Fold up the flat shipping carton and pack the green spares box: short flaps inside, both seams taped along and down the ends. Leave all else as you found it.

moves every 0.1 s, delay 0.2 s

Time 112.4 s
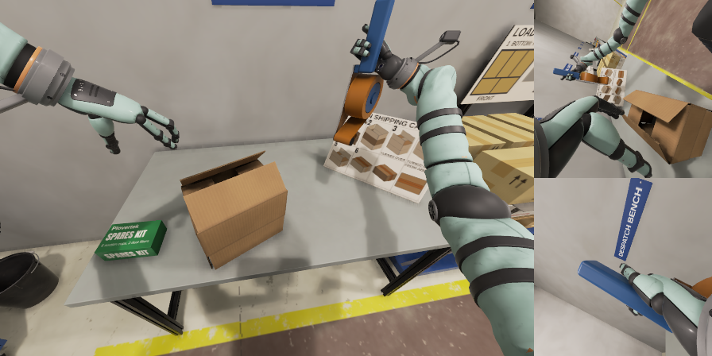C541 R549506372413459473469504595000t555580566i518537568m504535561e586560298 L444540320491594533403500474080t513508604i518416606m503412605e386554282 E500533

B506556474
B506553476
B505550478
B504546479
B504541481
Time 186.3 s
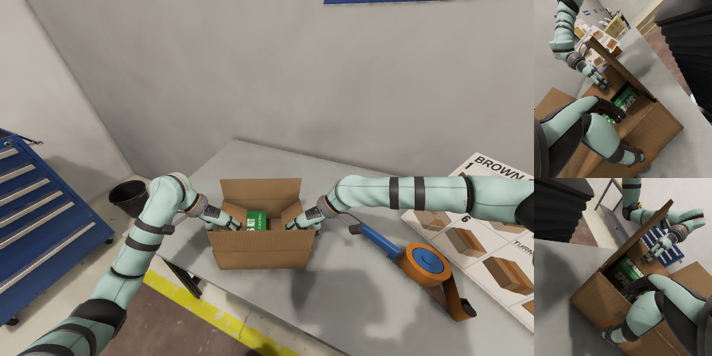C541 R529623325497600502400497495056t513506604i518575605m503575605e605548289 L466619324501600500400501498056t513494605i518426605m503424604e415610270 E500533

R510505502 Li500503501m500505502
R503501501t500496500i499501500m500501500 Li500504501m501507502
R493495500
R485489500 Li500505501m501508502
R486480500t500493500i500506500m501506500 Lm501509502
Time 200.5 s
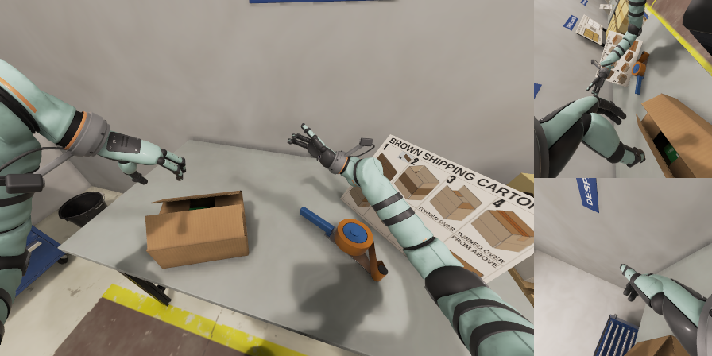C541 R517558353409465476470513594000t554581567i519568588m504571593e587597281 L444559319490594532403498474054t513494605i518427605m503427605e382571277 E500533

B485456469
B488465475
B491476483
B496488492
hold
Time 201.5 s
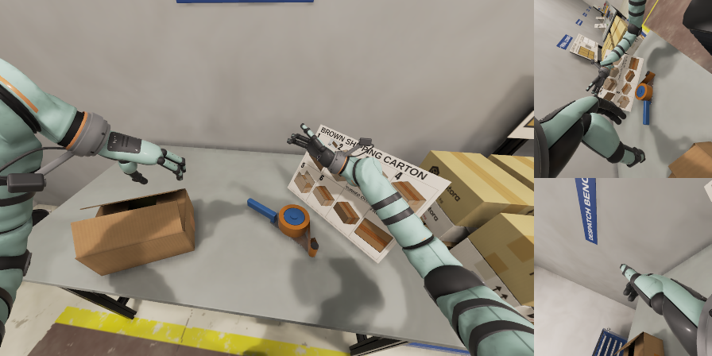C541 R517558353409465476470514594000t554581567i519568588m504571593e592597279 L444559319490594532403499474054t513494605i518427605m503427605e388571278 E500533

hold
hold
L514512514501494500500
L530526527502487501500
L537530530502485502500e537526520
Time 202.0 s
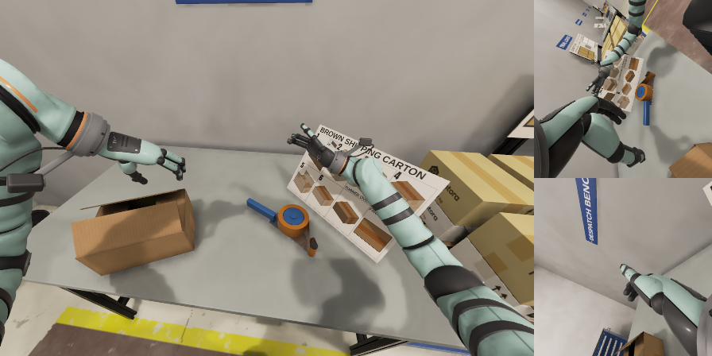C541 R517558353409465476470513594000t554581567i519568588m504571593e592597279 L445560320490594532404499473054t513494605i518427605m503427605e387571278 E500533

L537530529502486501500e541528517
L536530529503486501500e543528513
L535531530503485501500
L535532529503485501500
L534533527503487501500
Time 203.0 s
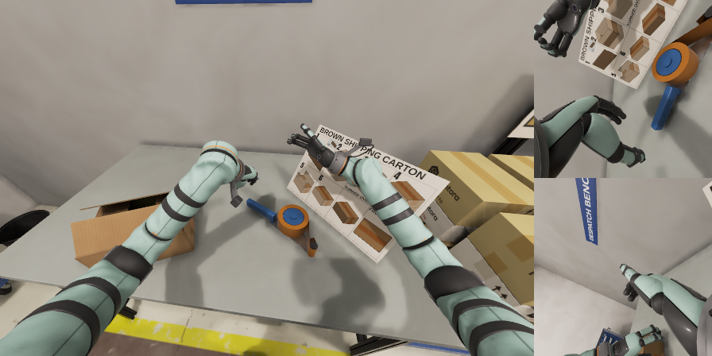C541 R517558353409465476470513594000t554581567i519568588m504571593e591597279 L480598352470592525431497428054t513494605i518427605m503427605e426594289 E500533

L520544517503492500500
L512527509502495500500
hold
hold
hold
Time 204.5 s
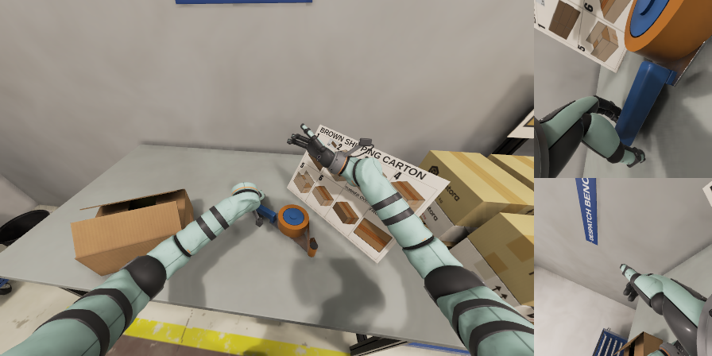C541 R517558353409465476470514594000t554581567i519568588m504571593e591597279 L483634365465591523442499418054t513494605i518427605m503427605e433601285 E500533

Lt500496500i500506501m500505500
hold
Lm500505500
Lt500497500i500504500m500505500
Lt500496500i500505500m500505500
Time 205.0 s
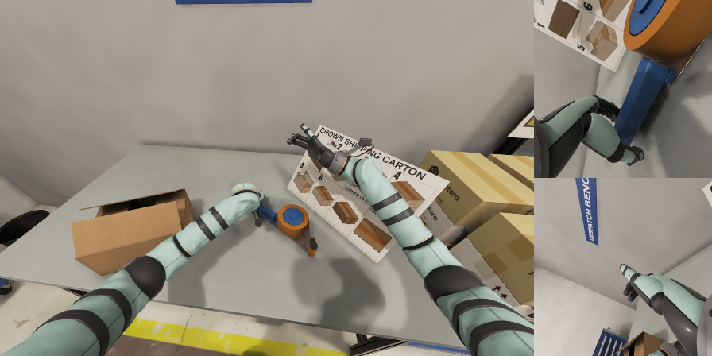C541 R517558353409465476470513594000t554581567i519568588m504571593e591597279 L483634365465591523442499418047t513491605i517432606m504431605e432601285 E500533

Li500506500m500505500
Lt500496500i500506500m500505500
Lt500496500i500507500m500505500
Lt500496500i500507500m500505500
Lt500495500i500507500m500505500
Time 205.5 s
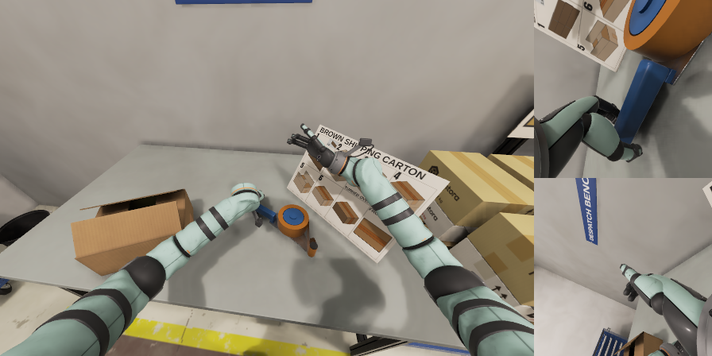C541 R517558353409465476470513594000t554581567i519568588m504571593e591597279 L483634365465591523442499418035t513487605i517439606m504438605e432601285 E500533

Lt500495500i500503500m500505500
Lt500495500m500505500
Lt500494500m500505500
Lt500494500m500506500
Lt500494500m500501500
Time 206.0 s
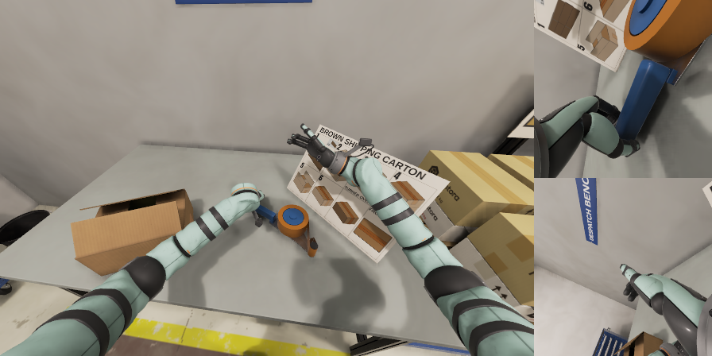C541 R517558353409465476470513594000t554581567i519568588m504571593e591597279 L483634365465591523442499418022t513480605i517445606m504445606e432601285 E500533

Lt500493498i500507498m500503498
Lt501481493i500515495m500507496
Lt503470486i499522491m500512494
Lt504468485i499522490m500512494
L500498499m501513495
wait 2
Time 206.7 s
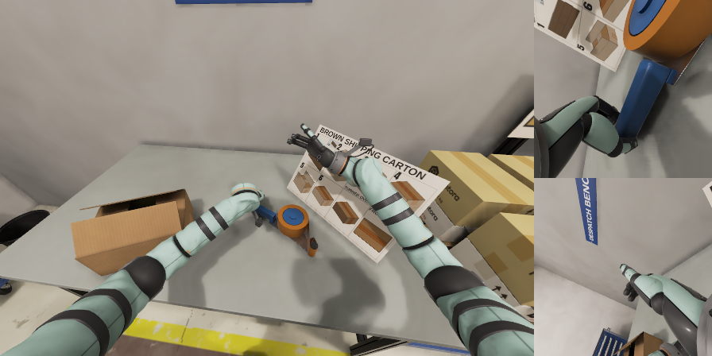C541 R517558353409465476470513594000t554581567i519568588m504571593e591597279 L483634365465591523442499418016t512476604i515448605m503447605e432601285 E500533

hold
hold
hold
L500498500
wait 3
L502481497
L505463495501500500500
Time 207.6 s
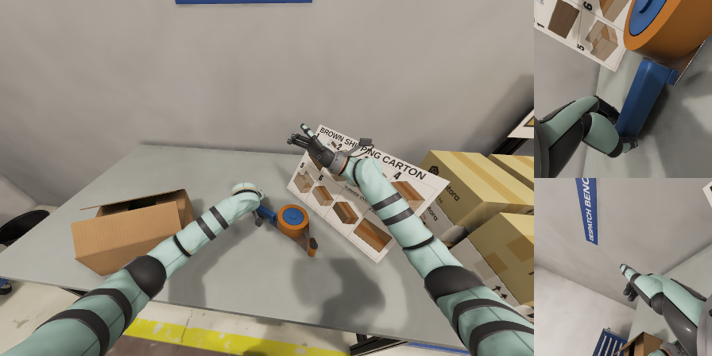C541 R517558353409465476470513594000t554581567i519568588m504571593e591597279 L483634365465591523442499419016t512476604i515448605m504448605e432601285 E500533

L509455492
L512453490501500501500
L515451488e514487511
L518451486501500501500e516484513
L522451483501500502500e517478515
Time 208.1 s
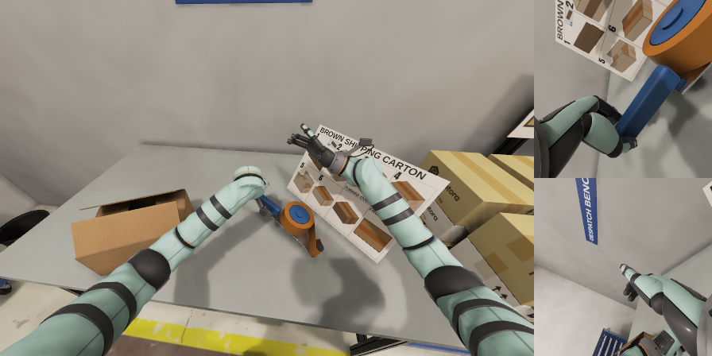C541 R517558353409465476470513594000t554581567i519568588m504571593e591597279 L488615362464590525442499419016t512476604i515448605m504447606e435598288 E500533

L525450481501500502500e517471518
L530453478502500502500e515462520
L534457476502499502500e517456520
L537461474502500503500e521454516
L538464471503500503500e523451513
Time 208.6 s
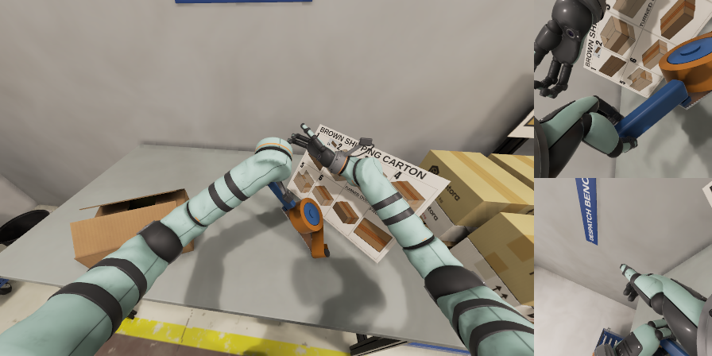C541 R517558353409465476470513594000t554581567i519568588m504571593e591597279 L502589352460588527442499419016t512476604i515448605m504448605e444584296 E500533

L538469469503500503500e525448509
L537472470502500503500e527448503
L527466477502501503500e521443500
L514457485502502502500e510442498
R498499498 L501450491501503500500e501453497
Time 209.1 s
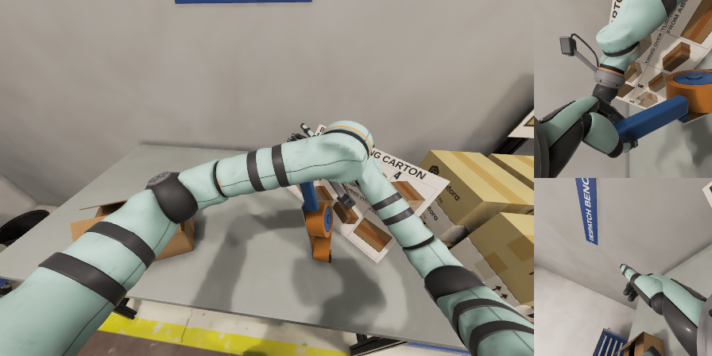C541 R517558353409465476470513594000t554581567i519568588m504571593e591597279 L522572337454583532442499419016t513476604i515448605m504448605e457556302 E500533

R497501497 L491448495501504500500e493469498
R495505494 L479456498501507501500e482481501
R493510492 L470467500502510502500e471495505
R490515490 L460478501503512502500e459506507
R488519489499500499500 L457488501503513503500t502469486i501522490
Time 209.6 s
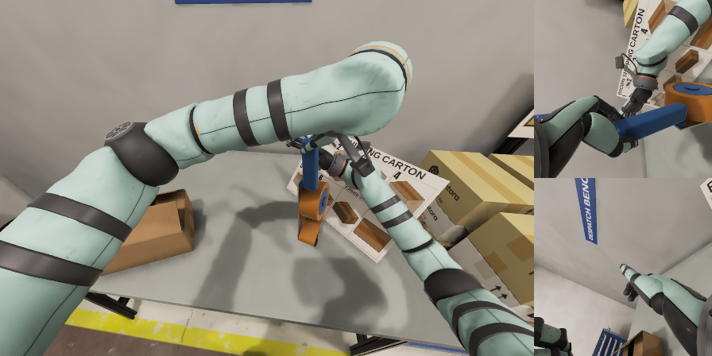C541 R516560351409465476470513595000t554581567i519568588m504571593e591598278 L519548335454580539434499425015t514476604i515448605m504448605e455534302 E500533

R492511492 L471493500502508503500
hold
Li496518492m499513494
R501498498 Lt506468485i494516493m499514493
hold
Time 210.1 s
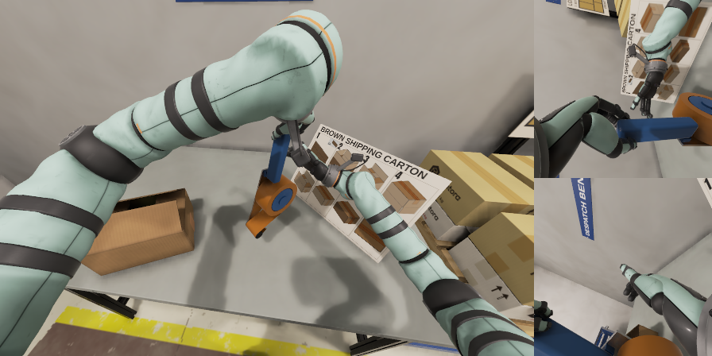C541 R513566348409465477470515594000t554581567i519568588m504571593e591602274 L506543336458576549424499435015t510477604i523450605m505447606e440535303 E500533

hold
R497499499 L497498499500500499500t506468485i499520491m501513494
L496498498t504468486i500522491m501511495
R498498499 L498498498
Li495519492
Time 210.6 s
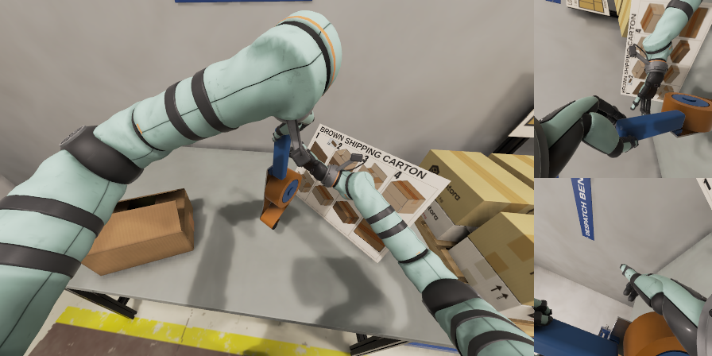C541 R512566348409465477470515594000t554581567i519568588m504571593e590602274 L505544336458577548424499435016t514476604i520448606m503448605e439536303 E500533

Lt505467485i494516493m500513494
hold
R492495491501497501500 Lt507467485i498519491
R479489478501491503500
R472485471501487503500 Lm502511495
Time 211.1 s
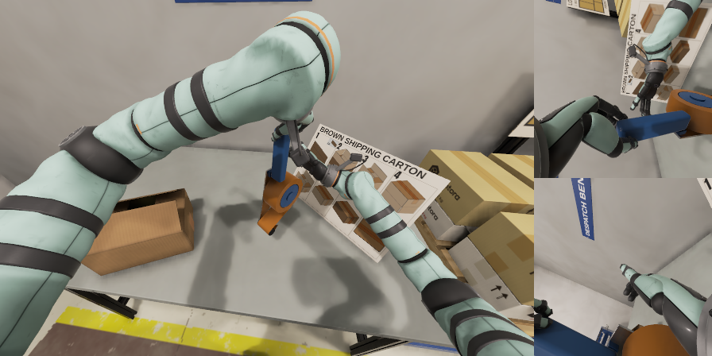C541 R512566348409465476470514594000t554581567i519568588m504571593e590602275 L505544336458577548424499435016t513477604i520448606m502448605e439536304 E500533

R471484470502487503500
R476486471502490502500
R484488474501495501500
R491490478
R495491481 Lm501514493
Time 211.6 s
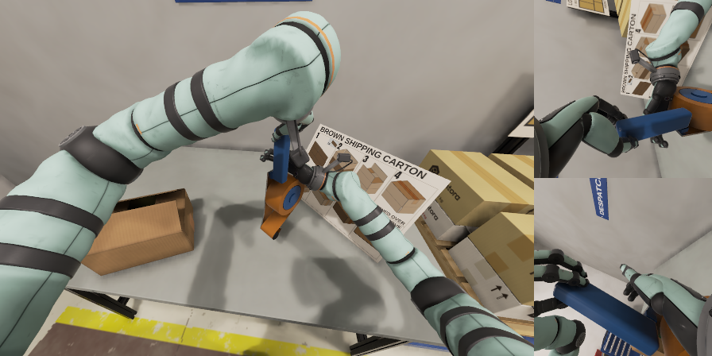C541 R499559332418462458451510587000t554581567i519568588m504571593e586603276 L505544336458577548424499435016t513477604i519449605m503448606e439536304 E500533

R498494487
Rt501500500
Rt503498501
Rt500499500i500493497m500493497
Ri499489494m500488493 L499498498
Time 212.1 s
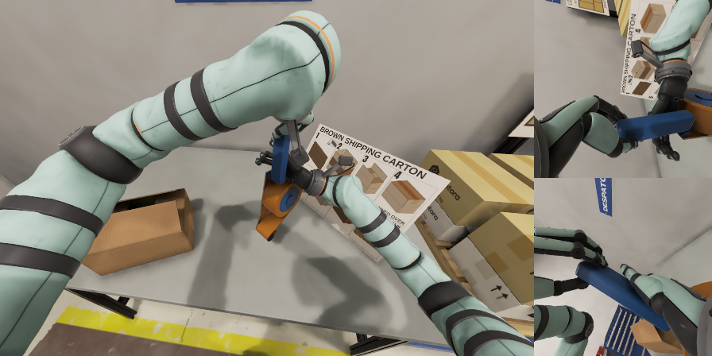C541 R498557326418461458451510586000t554581567i519568588m504571593e588603275 L505544336458577548424499435016t513477604i519449605m504448605e439536304 E500533

Ri499490494m500488493
Ri500491493m500489492
Ri500492492m500491492
Rt502499501i500493492m500492491
Rm500493491 Lt506467485i498520491
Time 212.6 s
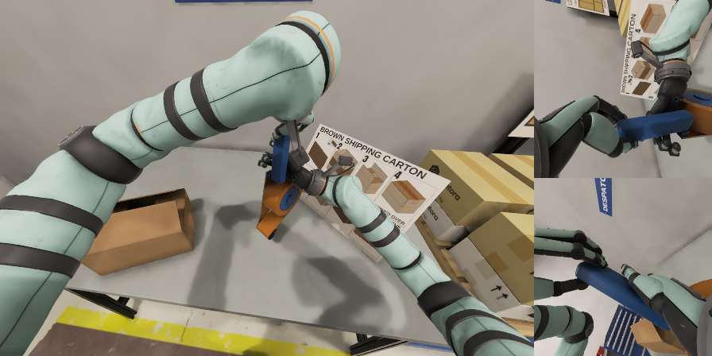C541 R498557326418461458451510586000t552581566i519555580m504556584e588603275 L505544336458577548424499435016t513477604i519449605m504448605e439536304 E500533

Ri500501502m501494491
Rm501494490
Rm500495490
Rm500495490
Ri500499498m500500499
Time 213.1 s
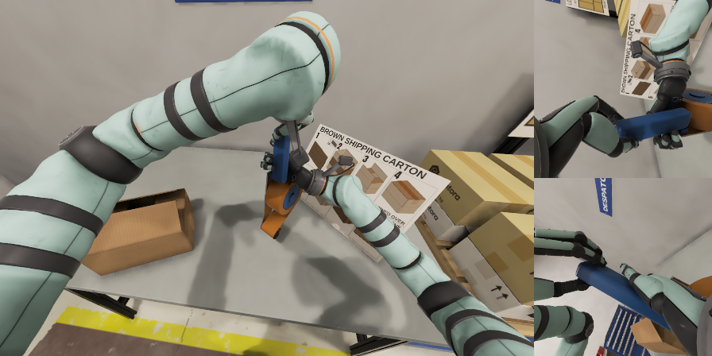C541 R498557326418461458451510586000t554581566i519552578m505545570e588603275 L505544336458577548424499435016t514477604i514449605m504449605e439536304 E500533

Ri500498498m500500499
R497498499i500497497m500499498
R495498500i500496496m500499496 Lt503467485m500511494
R494498500i500496495m500499495
R494498500i500496495m500499495
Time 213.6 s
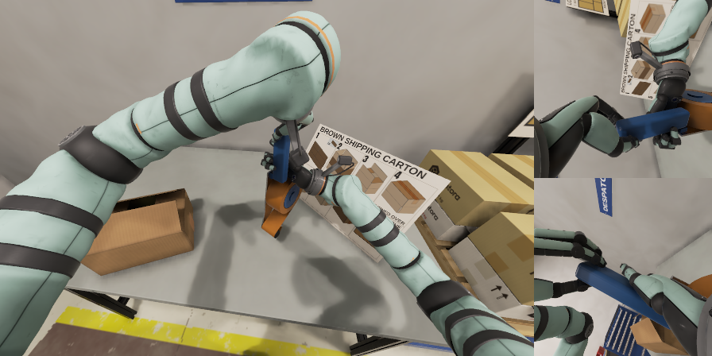C541 R497557327418461458451510586000t555581566i519550576m504543567e588603275 L505544336458577548424499435016t515477604i514449605m504449605e439536304 E500533

R494498500i500497495m500499495
R494498501i500497496m500499495
R495498500i500497495m500499495
Lt503467485i503521490
Ri500497495m500499495
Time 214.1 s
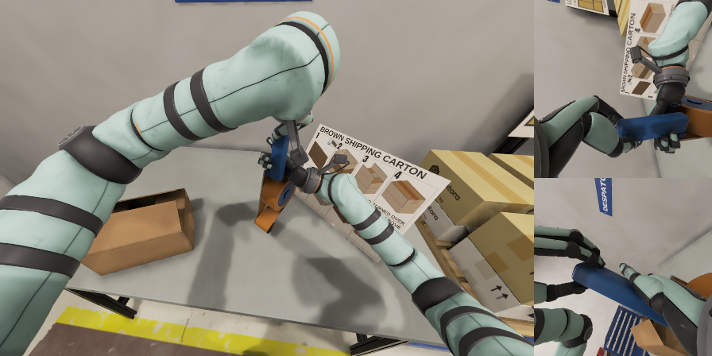C541 R495557328418461458451510587000t556580566i519546572m504541565e586603276 L505544336458577548424499435016t513477604i514449605m503449605e439536304 E500533

hold
Rm500499495
Ri500497495
Rm500499495 L499497498500500500500
hold
hold
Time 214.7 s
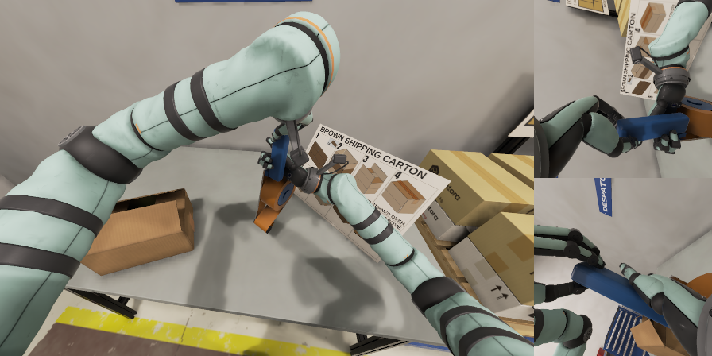C541 R495557328418461458451510587000t556580566i519544571m504540564e586603277 L505544336457577548424499435016t513477604i515448605m503449605e439536304 E500533

Rm500499494
Ri500498495 L499497498500500500500t502468485
hold
hold
Ri500498495
Lt501469487m500510495
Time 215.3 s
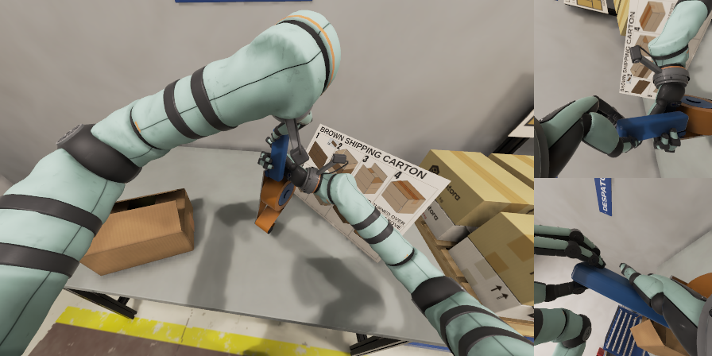C541 R495557328418461458451510587000t556580566i518543571m504539563e586603277 L505544336457577547425498434015t514477604i515448605m503449605e439535303 E500533

L500498498t500484496i501511497m500505498
Lt500501500i500499500m501500500
Ri500498495 Lm501499500
Lt500501500i500498500m500498500
Rm500500496 Lt500501500i500498500m500498500
Lt500502500i499497500m500497500
Lt499507499i500492500m500491500
Ri500498495m500500494 Lt499512499i501487500m500486500
